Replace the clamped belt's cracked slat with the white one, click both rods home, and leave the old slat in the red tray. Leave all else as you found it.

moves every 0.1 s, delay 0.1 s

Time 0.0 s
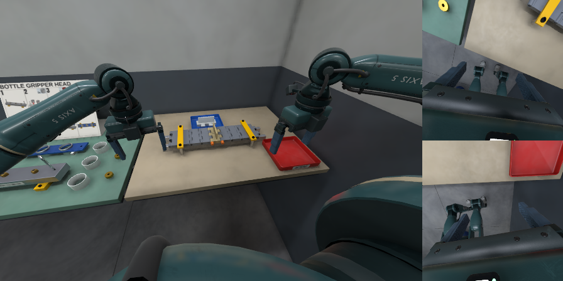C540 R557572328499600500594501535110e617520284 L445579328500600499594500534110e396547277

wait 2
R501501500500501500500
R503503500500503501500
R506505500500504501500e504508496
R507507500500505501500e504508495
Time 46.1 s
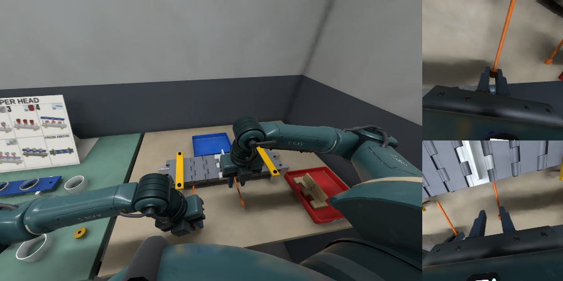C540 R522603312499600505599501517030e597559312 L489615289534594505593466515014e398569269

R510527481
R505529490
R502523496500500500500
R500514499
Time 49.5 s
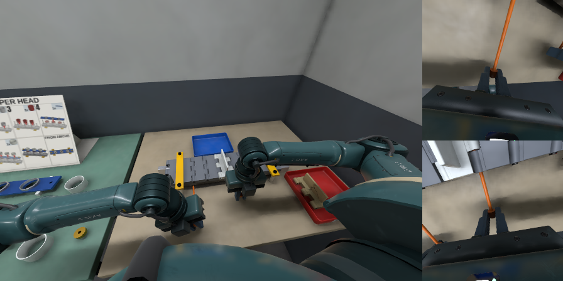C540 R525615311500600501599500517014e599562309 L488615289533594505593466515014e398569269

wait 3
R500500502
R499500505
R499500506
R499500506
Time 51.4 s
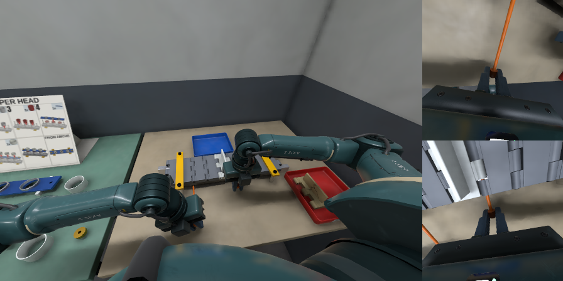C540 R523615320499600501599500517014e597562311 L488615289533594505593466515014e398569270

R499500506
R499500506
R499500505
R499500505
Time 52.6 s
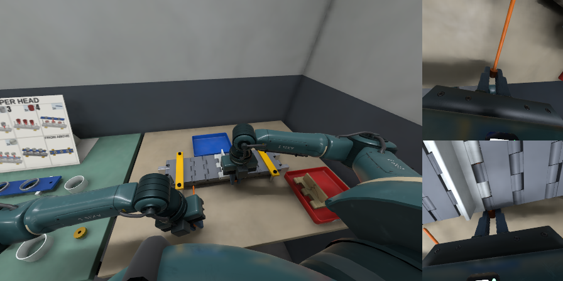C540 R522615327499600501599500517014e595562312 L488615289533594505593466515014e398569270

hold
R500500502
hold
R500500503
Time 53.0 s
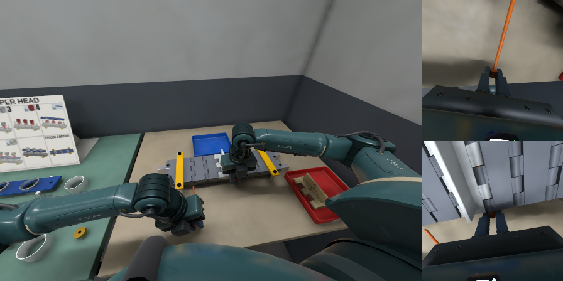C540 R522615328499600501599500517014e595562313 L488615289533594505593466515014e398569270

R500500503
R500500503
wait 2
R500500502
R500500500
R501500499
R501500498
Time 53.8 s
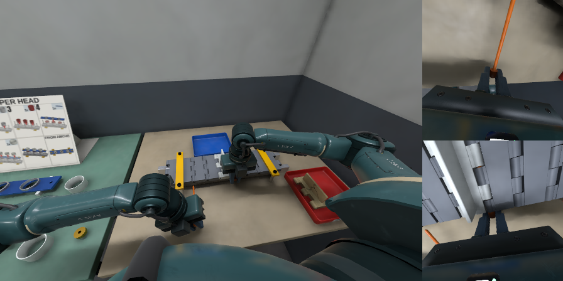C540 R522615328499600501599500517014e595562313 L488615289533594505593466515014e398569270

hold
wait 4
R501500499
R501500500499500500520
hold
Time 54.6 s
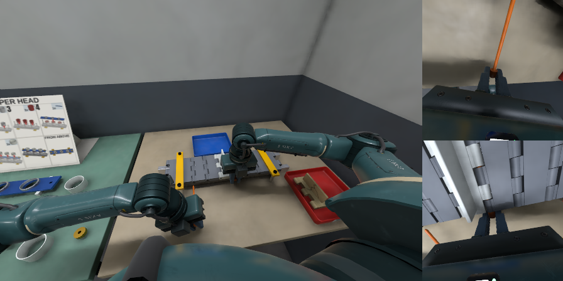C540 R522615328499600501599501517014e595562312 L489615289533594505593466515014e398569269

hold
hold
hold
hold
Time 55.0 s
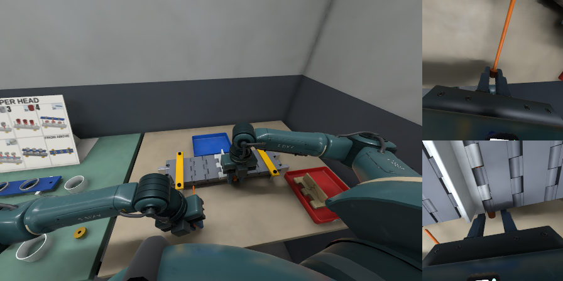C540 R522615328499600500599501517034e595562312 L488615289533594505593466515014e398569269

R500497500
R500493499
R500486499
R500480499
R502474499 L503500501
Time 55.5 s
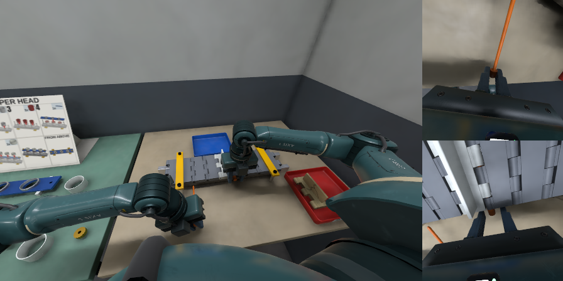C540 R522612327499600500599501517034e595561313 L488615289533594505593466515014e398569269

R505472500 L508500502
R512475502 L516500503
R519480503 L521500504
R525486504 L525500505
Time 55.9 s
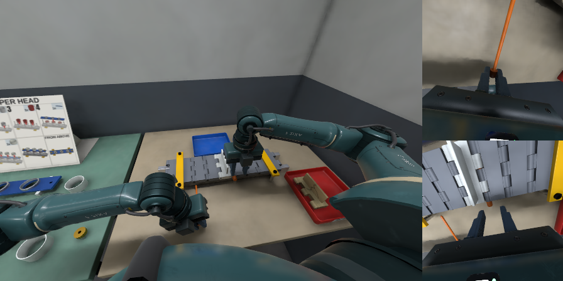C540 R526600328499600500599501517034e599555312 L493615290533594504593466515014e403570273

R528490506 L527500505
R529492506 L527500506
R529492505 L526500506
R526492504 L526500505
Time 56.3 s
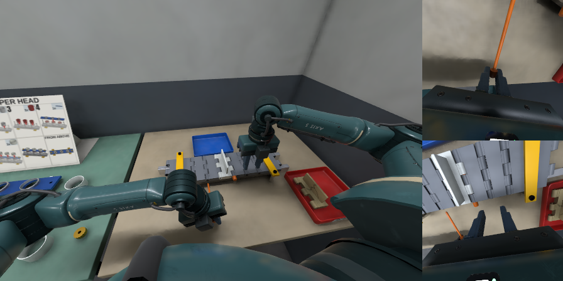C540 R536596330499600500599501517034e606551306 L503615292533594504593466515014e411570278

R522493504 L524499505
R515495503 L518499504
R510497502 L511500503
hold
